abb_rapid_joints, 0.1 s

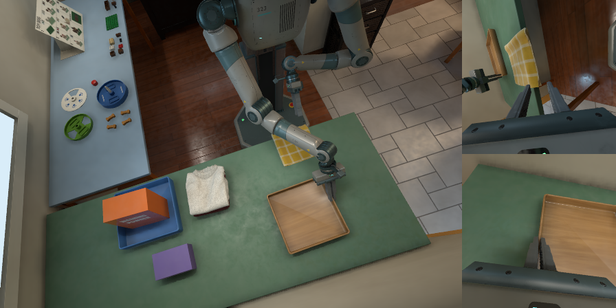R joints 37 -10 -37 60 -5 -66 36, 766 59 33, 57 4 -82, 7 -100 1, 6. L joints 15 28 -103 127 -43 -102 1, 299 71 31, 78 -4 -62, -62 3 -78, 44. Torso joints 833. Base. Camera 949 -268 1244, -40 -5 -91, 24 96 -16
T_ROB_R: MoveAbsJ [36.6,-9.6,-37.3,60.3,-5.5,-66.0,36.4], vmax, fine, tool0;
T_ROB_R: g_MoveTo 5.8;
T_ROB_L: MoveAbsJ [14.7,27.8,-102.8,126.9,-43.5,-101.7,0.8], vmax, fine, tool0;
T_ROB_L: g_MoveTo 44.1;
Set_torso [833.5];
Set_base [0.0,0.0,0.0];

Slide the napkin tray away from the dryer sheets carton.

T_ROB_R: MoveAbsJ [34.4,-11.6,-38.8,62.8,-8.1,-68.1,38.2], vmax, fine, tool0;
T_ROB_R: g_MoveTo 0.0;
